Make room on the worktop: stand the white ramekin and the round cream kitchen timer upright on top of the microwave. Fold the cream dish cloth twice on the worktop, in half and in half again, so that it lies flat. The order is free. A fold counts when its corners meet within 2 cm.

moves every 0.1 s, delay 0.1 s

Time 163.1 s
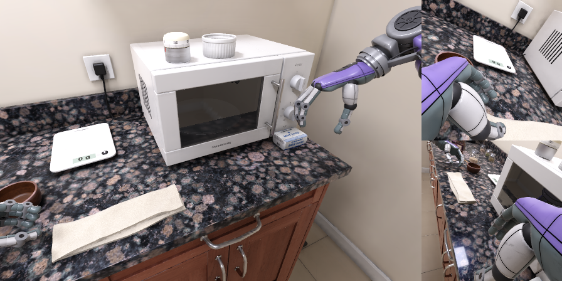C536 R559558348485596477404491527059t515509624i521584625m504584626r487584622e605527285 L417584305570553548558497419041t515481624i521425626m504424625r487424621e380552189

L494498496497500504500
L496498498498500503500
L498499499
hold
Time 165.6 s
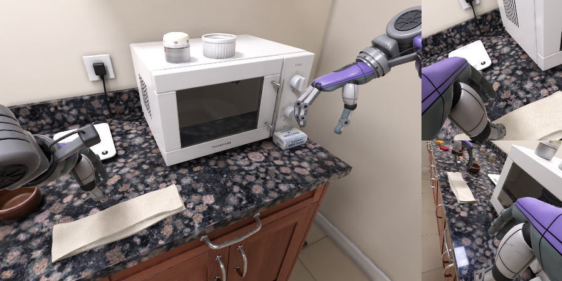C536 R559558348485596477404491526059t515509624i521584625m504584626r487584622e605527285 L448575320520597514545503411043t514483624i521424626m504424625r487424621e392548241

L525503512495501513500
L524502512495501513500e530486533
L522503511495501513500
L522504510494501514500
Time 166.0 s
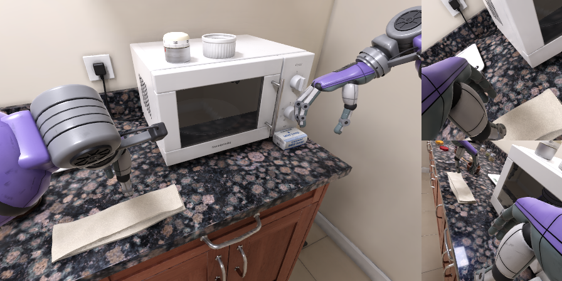C536 R559558348485596477404491526059t515509624i521584625m504584626r487584622e605527285 L459576325498600505542505410043t514483624i521424626m504424625r487424621e407542259

L521507509494500513500
L521509509495500513500
L520512509495500513500t501499500
L518513510494500512500
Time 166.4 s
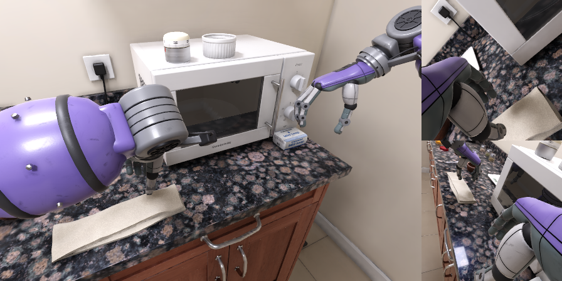C536 R559558348485596477404491527059t515509624i521584625m504584626r487584622e605527285 L467580329479598497541506409043t515482624i521424626m504424625r487424621e422540268

L518515511494500512500m500501500r500501500
L516514509495500511500
L514513506496500510500
L511512505497500508500
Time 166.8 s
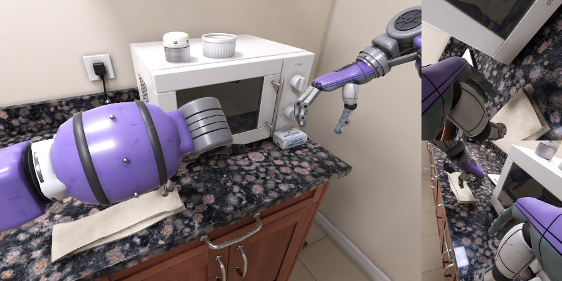C536 R559558348485596477404491527059t515509624i521584625m504584626r487584622e605527285 L473585332463592489541505409042t515482624i521424626m504425625r487424621e437540274

L509511505497500507500i500501499
L506508503498500505500
L504506502498500503500
L502503501499500502500
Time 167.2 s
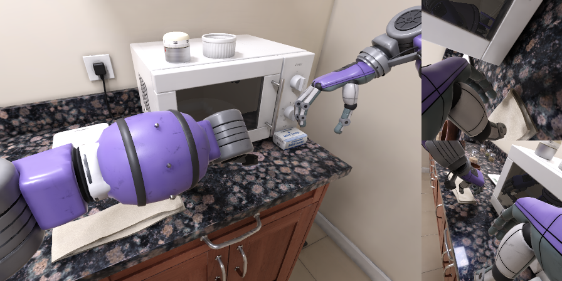C536 R559558348485596477404491527059t515509624i521584625m504584626r487584622e605527285 L475589333456588485541505409041t515482624i521426625m504425625r487424621e445541275

hold
hold
hold
L501504500t500498500m500501500r500502500e500498500
L502508500t500490499i500504500m500503500
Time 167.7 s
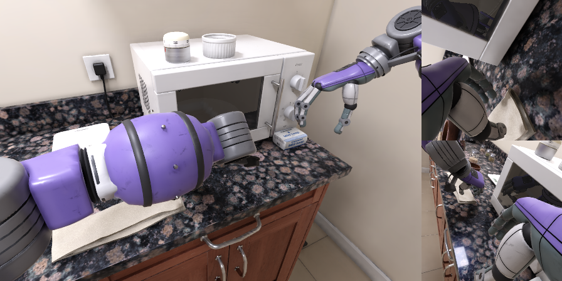C536 R559558348485596477404491527059t515509624i521584625m504584626r487584622e605527285 L476590333455588485540505409041t515481624i521425625m504425625r487425621e446541275

L502510499t500498500i500500501m500501500
L501510499t501489498i500506499m500504499
L501509499t500504501i500499500m500499500
L501508499m500499500
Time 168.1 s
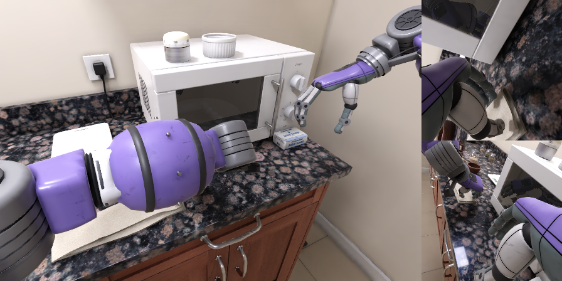C536 R559558348485596477404491526059t515509624i521584625m504584626r487584622e605527285 L476594333455588485541505409029t516473623i521430625m504428625r487426621e446543275

L501505499
L501503500
hold
hold
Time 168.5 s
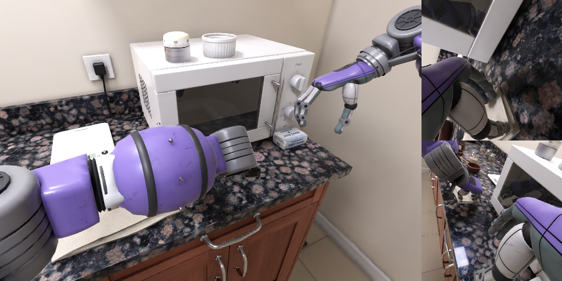C536 R559558348485596477404491527059t515509624i521584625m504584626r487584622e605527285 L477595333455588485541505409038t515479625i521427625m504426625r487426621e447544275

hold
L500501500
L500502500
L500503500
L500503500
L501503500
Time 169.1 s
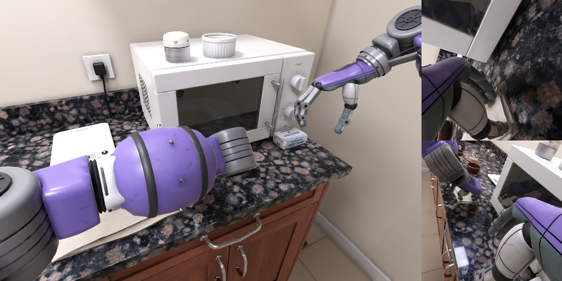C536 R559558348485596477404491527059t515509624i521584625m504584626r487584622e605527285 L477596333455588485541505409038t515479625i521427625m504426625r487426621e447544275

L500503500
Li500500501
hold
L500503500
Li500499500
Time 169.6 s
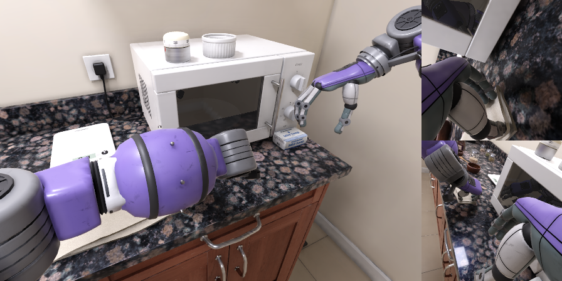C536 R559558348485596477404491527059t515509624i521584625m504584626r487584622e605527285 L477597333455588485541506409037t514479625i521428626m504426625r487426621e447544275

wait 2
Lt501498500i500501500r500504500
Lt501492499i500504500m500502500r500506500
Lt502487497i500508498m500503499
L500503499t502485497i500509498m500504499r500503500
L500503499t502485496i500510498m500505499r500503500
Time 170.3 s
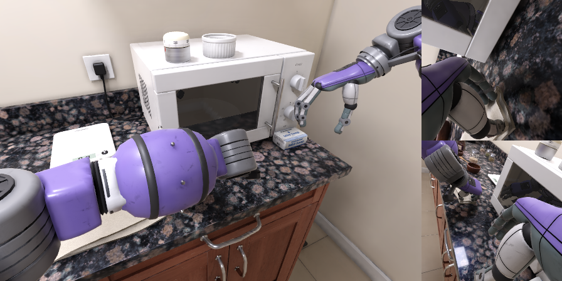C536 R559558348485596477404491527059t515509624i521584625m504584626r487584622e605527285 L477597333455588485541506409026t515471623i520431625m504429625r487432621e447544275

Lt501491498
Lt501497500i500504500r500503500
L500503500t500502501i501502500r500503500
Lt500504502i501500501m500500501r500503500
L500503499t500505502
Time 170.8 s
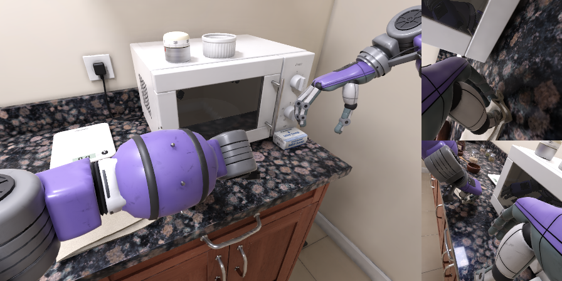C536 R559558348485596477404491527059t515509624i521584625m504584626r487584622e605527285 L477597333455588485541506409012t515463622i520437624m504433624r487436621e447545275

Lt500505502
L500504499t500506501i500497500r500498500
Lt500508502i500495501r500495500
L500503499t500508501m500499500r500494500
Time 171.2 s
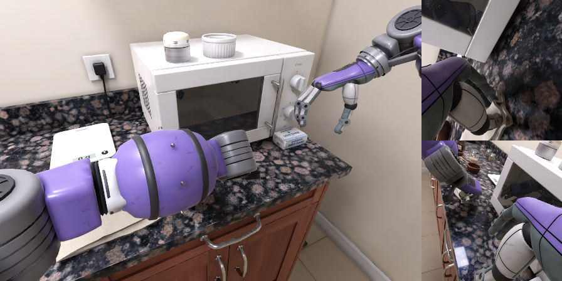C536 R559558348485596477404491527059t515509624i521584625m504584626r487584622e605527285 L477597333455588486541506409017t514467623i520437624m504433625r487436621e447545275

Lt501508501i501494501
Lt501507501i501494501
Lt502504501i501496501m500502500r500501500
Lt502496500i500500501m500501500r500505500
Lt502487497i500505499m500503499
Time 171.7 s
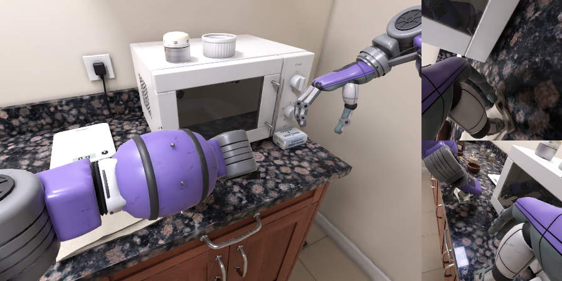C536 R559558348485596477404491527059t515509624i521584625m504584626r487584622e605527285 L477597333455588485541506409026t514474624i521434624m504432625r487431621e447545275

Lt503479494i500509498m500504499r500504500
Lt503475491i500513496m500506498r500502500
Lt502483494r500502500
Lt502486495i500512497m500505499r500503500
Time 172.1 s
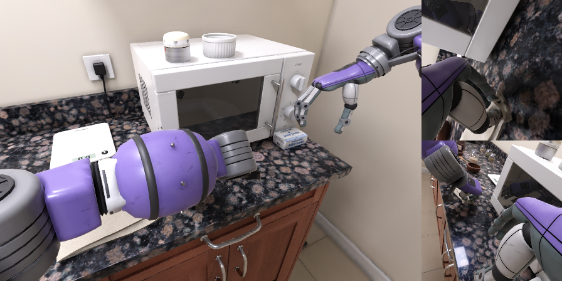C536 R559558348485596477404491527059t515509624i521584625m504584626r487584622e605527285 L477597333455588485541506409004t516457620i521438624m504437623r487437621e447545275

L500504499
Lt502487495i500514496m500505499r500503500
L500503499m500505499r500503500
Lt502485493i500515495m501505498
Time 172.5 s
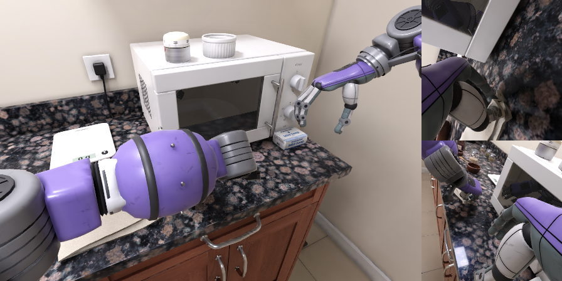C536 R559558348485596477404491527059t515509624i521584625m504584626r487584622e605527285 L477597333455588486541506409002t516456620i521438625m504439624r487440621e447545275

L500504500i499515495m501505498r500502500
hold
Li499515495m500505498
L500503499t502484493r500501500
Li500516495m500506498
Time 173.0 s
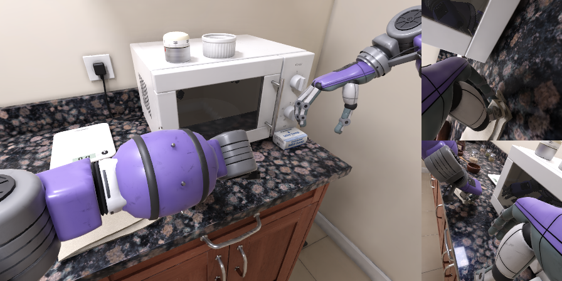C536 R559558348485596477404491527059t515509624i521584625m504584626r487584622e605527286 L477597333455588486541506409001t516456621i521439625m504440624r487443621e447545275

Lr500501500
Lt503483492i500517494r500501500
Lm500507498r500502500
hold
hold
Lt502482492i499517494
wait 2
L500501500500500499500t502481491i498518493m501506497r500501500
L499500499500500497500
L498499498500500496500
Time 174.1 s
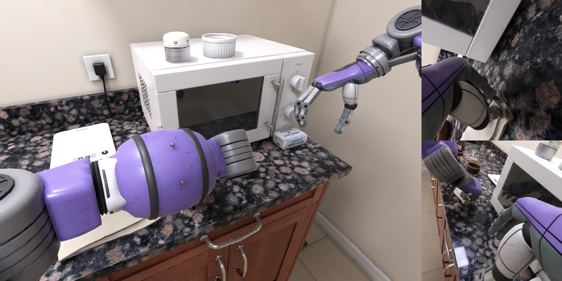C536 R559558348485596477404491527059t515509624i521584625m504584626r487584622e605527286 L477596333455588486541506409000t516456621i521439626m504442625r487446621e446544275

L497497498501500496500
L497495499502500496500
L497493499502500496500
L497492499502500495500
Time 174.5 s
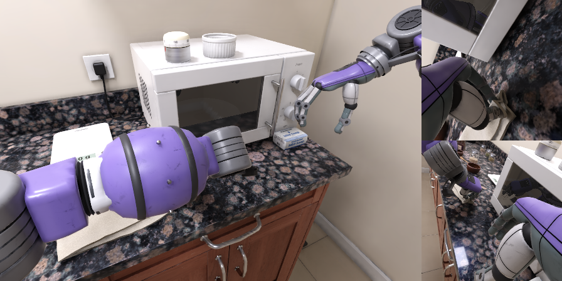C536 R559558348485596477404491527059t515509624i521584625m504584626r487584622e605527285 L476595333461591488541506409000t516456621i520439626m504442624r487446621e441544274

L497492498502500494500
L496492498503500493500
L495491498504500492500
L495491498504500492500
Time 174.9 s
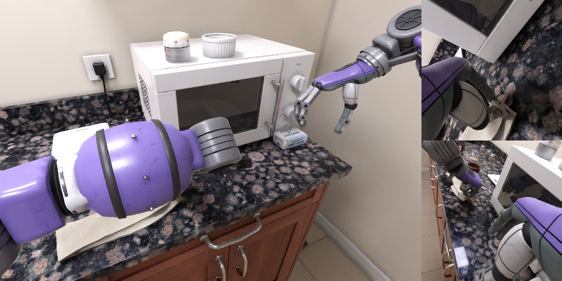C536 R559558348485596477404491527059t515509624i521584625m504584626r487584622e605527285 L475591332470595492541505409000t516456621i520439626m504442624r487446621e435544272

L494491498504499491500
L494491497504499491500
L493491497504500490500
L493492497504500490500
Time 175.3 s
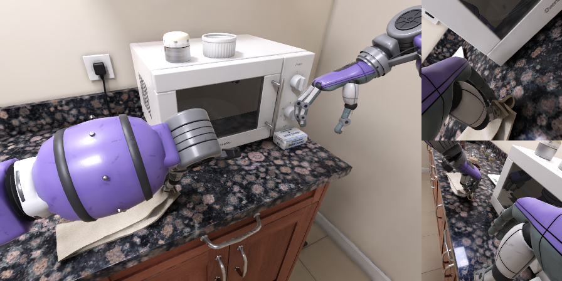C536 R559558348485596477404491527059t515509624i521584625m504584626r487584622e605527285 L473588331481598497543505410000t516456621i520439626m504442624r487446621e428544270

L494492497504500491500e481500491
L494493497504499491500
L494493498504499490500
L493494497504500490500
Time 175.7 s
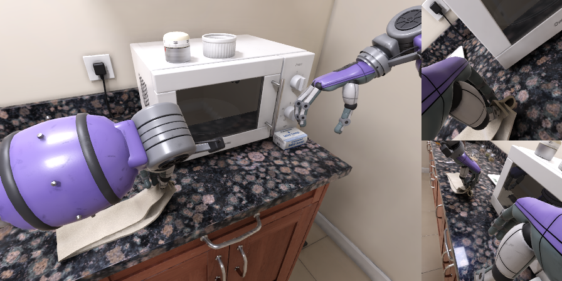C536 R559558348485596477404491527059t515509624i521584625m504584626r487584622e605527285 L471584330497600504544505410000t516456621i520439626m504442624r487446621e418546265

L493494496504500491500
L493494496505499491500
L493494496505499490500
L493494496504500490500
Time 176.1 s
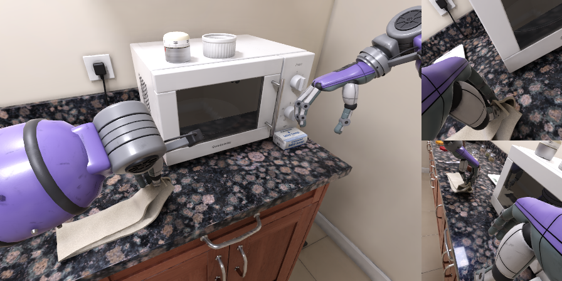C536 R559558348485596477404491527059t515509624i521584625m504584626r487584622e605527285 L468581329511599511545505411000t516456621i520440626m504442624r487446621e411549260

L492494496504500491500
L492495496504500491500
L492496495505499491500e484505484
L491496495505499490500
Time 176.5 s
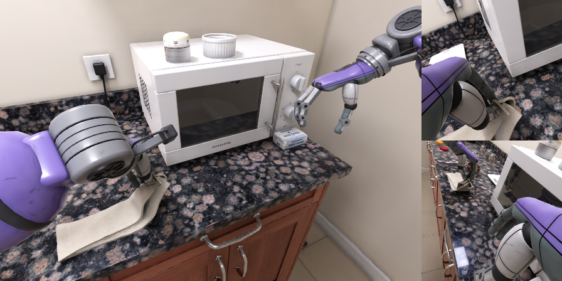C536 R559558348485596477404491527059t515509624i521584625m504584626r487584622e605527285 L466579327524596517546504411000t516456621i520440626m504442624r487446621e404551254

L491497495505500490500
L491498496504500491500
L490498495504499491500
L490498495505499490500
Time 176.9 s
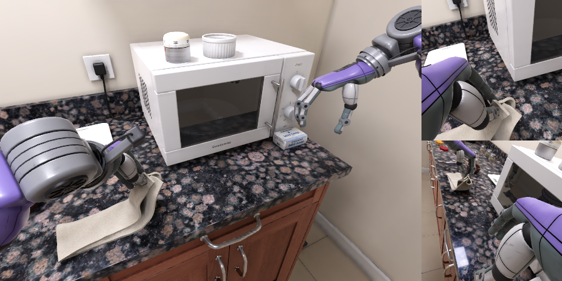C536 R559558348485596477404491527059t515509624i521584625m504584626r487584622e605527285 L462577326537590523547503412000t516456621i520440626m504442624r487446621e397555246

L490499495505500490500
L490499495505500491500
L490498495504499491500
L490499494504499490500
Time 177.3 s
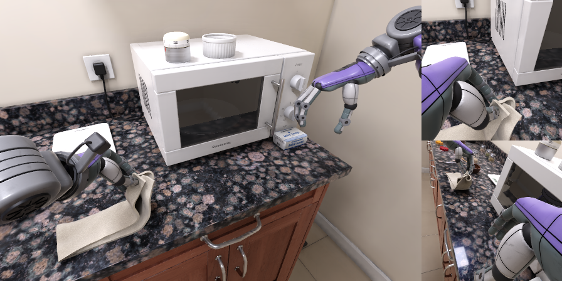C536 R559558348485596477404491527059t515509624i521584625m504584626r487584622e605527285 L459576324548583529548503412000t516456621i520440626m504442624r487446621e394558239

L490499494505499491500
L489500493505499491500
L489500494505500490500
L489501494505500490500e491503476
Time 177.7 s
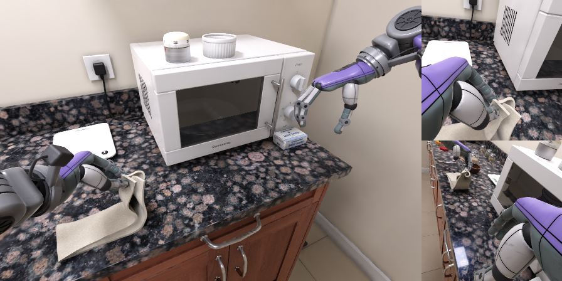C536 R559558348485596477404491527059t515509624i521584625m504584626r487584622e605527285 L454575321560572535549502413000t516456621i520440626m504442624r487446621e389562227

L489501494505499491500
L489502494505499491500
L489504494505499491500
L489505494505499491500
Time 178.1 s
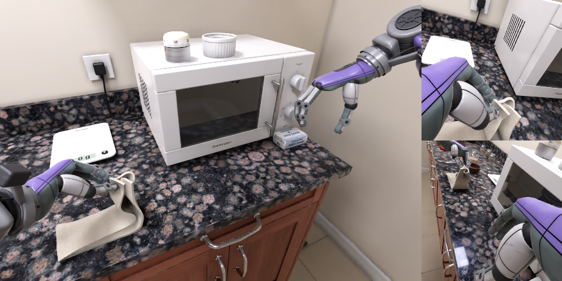C536 R559558348485596477404491527059t515509624i521584625m504584626r487584622e605527285 L450575319569560541550501414000t516456621i520440626m504442624r487446621e386564217

L489506494505499491500
L489506495504499491500m500506498
L490507495504499492500
L490507495504499493500
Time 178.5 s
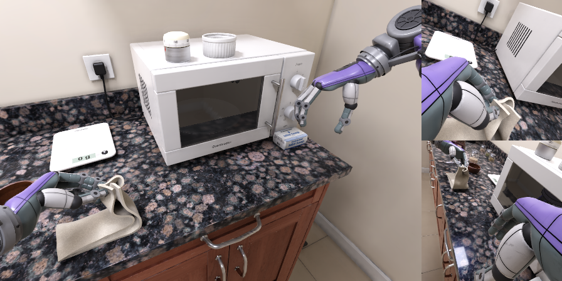C536 R559558348485596477404491527059t515509624i521584625m504584626r487584622e605527285 L445577317575548545552500414000t516456621i520440626m504442624r487446621e385566208

L490507495504499494500
L490507495503499494500
L491508495502499495500
L492508495502499496500
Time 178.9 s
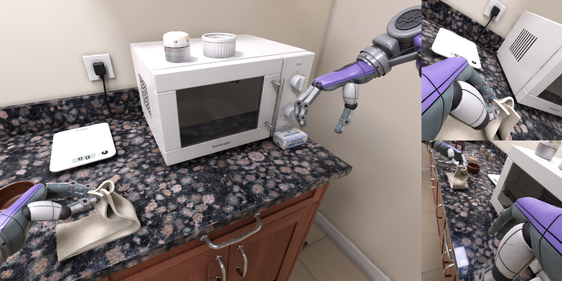C536 R559558348485596477404491527059t515509624i521584625m504584626r487584622e605527285 L441580315578539549553500415000t516456621i520440626m504443624r487446621e385567202

L492507496502499497500
L493506497502499497500
L495505498
L498502498501500499500
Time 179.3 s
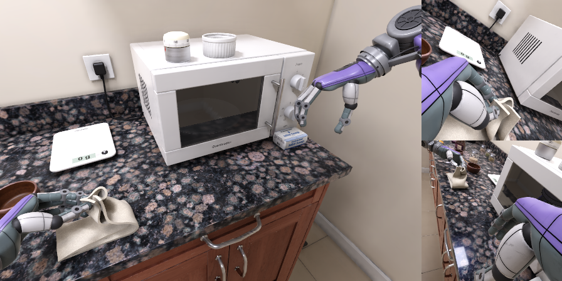C536 R559558348485596477404491527059t515509624i521584625m504584626r487584622e605527285 L438583313579534551554499416000t516456621i520440626m504443624r487446621e385568199

L500501499
L500500500
hold
hold
L497500499500500499500
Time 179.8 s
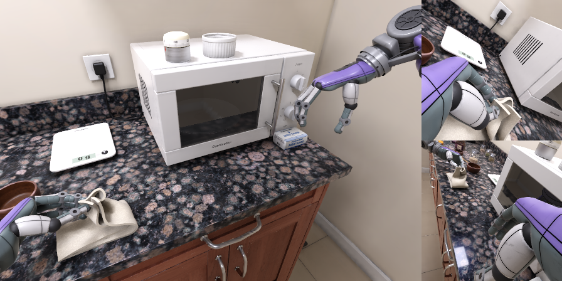C536 R559558348485596477404491527059t515509624i521584625m504584626r487584622e605527285 L438583313580533551554500416000t516456621i520440626m504443624r487446621e385568198

L494500497
L492501495501499498500
L491502495501499497500
L491502495501499497500
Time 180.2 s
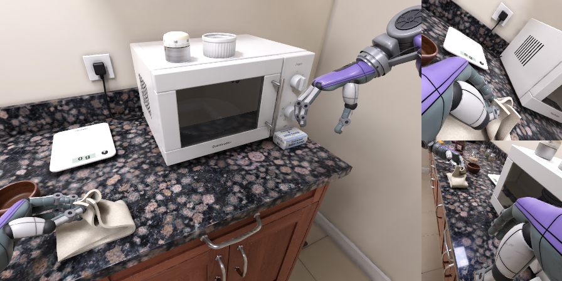C536 R559558348485596477404491527059t515509624i521584625m504584626r487584622e605527285 L435583312580530552554499416000t516456621i520440626m504443624r487446621e385567196

L490502495502499497500
L491503495502500497500
L493504496501500498500
hold
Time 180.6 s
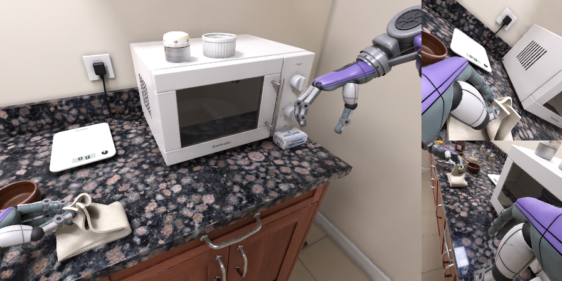C536 R559558348485596477404491527059t515509624i521584625m504584626r487584622e605527285 L432584310581526553555499416000t516456621i520440626m504443624r487446621e384566193

hold
hold
hold
Lt501489495i501513495m500502498r500497500
Lt500505500i501501498m500495500r500490501
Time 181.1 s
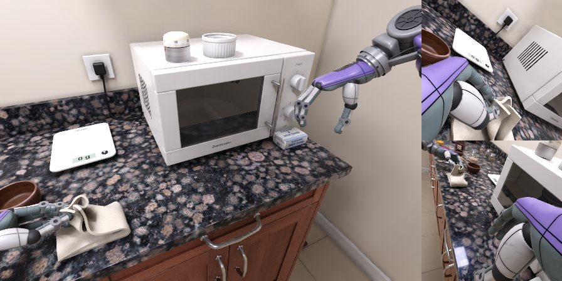C536 R559558348485596477404491527059t515509624i521584625m504584626r487584622e605527285 L431584309581526553555498417000t516456621i520439626m504443624r487446621e384566193

Lt499518503i501493500m500489501r501489500
Lt498521503i500491500m500488502r501490500
Lt499519503i500491501m500492501r500492500
Lt500507501i500496500m500497500
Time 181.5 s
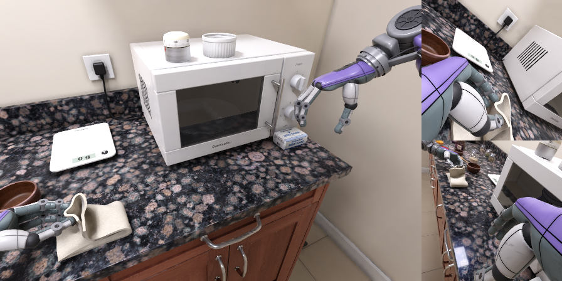C536 R559558348485596477404491527059t515509624i521584625m504584626r487584622e605527285 L431584309581526553555498417029t515475624i521431625m504431625r488433622e384566193

Lt500501500
L499500500t500499500i500499500m500499500r500498500
L495500497499499501500t500501500i500498500m500498500r500498500
L489500494499499503500r500497500
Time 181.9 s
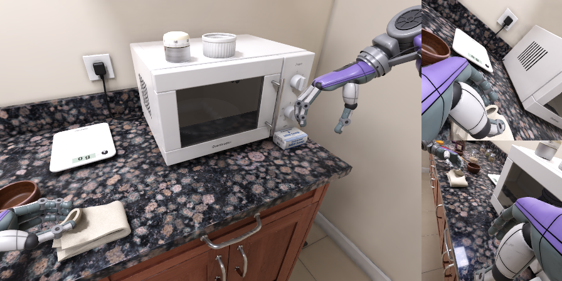C536 R559558348485596477404491527059t515509624i521584625m504584626r487584622e605527285 L431584309581526553555498417032t515477624i521430625m504430625r488430622e384566193

L484499492498499505500t500504500i500496500m500496500r500496500
L480497492497499507500t500502500i500498500m500498500r500498500
L480497492496499508500t500504500i500496500m500496500r500496500
L482496492495499508500t500502500i500499500m500499500r500498500
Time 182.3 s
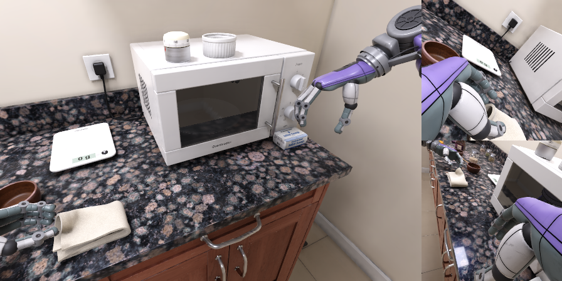C536 R559558348485596477404491527059t515509624i521584625m504584626r487584622e605527285 L423584306577534553557500418038t515480624i521426625m504426625r487426622e382559190

L484496492495499509500t500503500i500497500m500497500r500497500
L486495493496499509500i500499500
L488495494496499509500t500502500i500498500
L491494495496500508500
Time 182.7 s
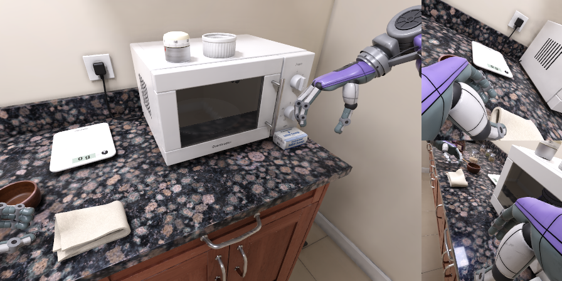C536 R559558348485596477404491527059t515509624i521584625m504584626r487584622e605527285 L416582303570549552558503419044t515483624i521424625m504423625r487423622e379548186

L495495497496500507500
L496496498497500505500
L498498499498500503500
hold
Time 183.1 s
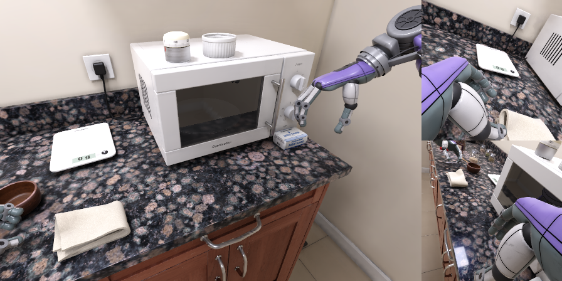C536 R559558348485596477404491527059t515509624i521584625m504584626r487584622e605527285 L414581302566557549558503419045t515483624i521423625m504423625r487423622e379545186

hold
hold
L501500501499500501500
L501499502497501501500e499496505
L501498503495501502500
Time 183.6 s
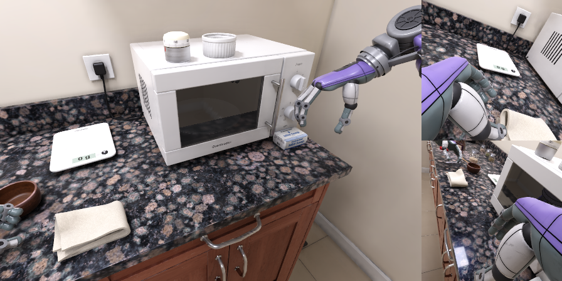C536 R559558348485596477404491527059t515509624i521584625m504584626r487584622e605526285 L414581302566558548558503418045t515483624i521423625m504423625r487423622e379545187

L500498503494500503500
L500499504492501503500
L501497505491501504500
L502497505489502504500
